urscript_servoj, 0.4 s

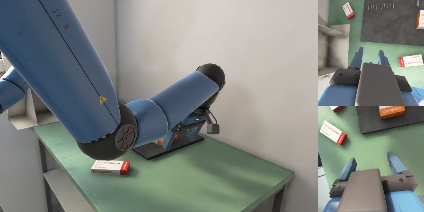R joints -9 23 82 26 -99 -75, 564 -36 108, 0 44 -90, 100 0 0, 94. L joints 33 -1 129 6 -92 -39, 455 435 204, 54 23 -81, -5 -95 -30, 46. Torso joints 721. Base. Camera 92 -510 405, 61 74 -28, 77 -63 2
servoj([-0.1655, 0.3938, 1.4366, 0.4528, -1.7356, -1.3097]) # right
rq_move(0) # right
servoj([0.5823, -0.0244, 2.2512, 0.1065, -1.6016, -0.6878]) # left
rq_move(131) # left
set_torso([0.721])
set_base([0.000, 0.000, 0.0000])

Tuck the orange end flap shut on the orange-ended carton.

servoj([-0.1667, 0.3933, 1.4245, 0.4512, -1.7241, -1.3141]) # right
servoj([0.5836, -0.0292, 2.2420, 0.1075, -1.5882, -0.6901]) # left
set_torso([0.733])
set_base([0.000, 0.000, -0.0004])
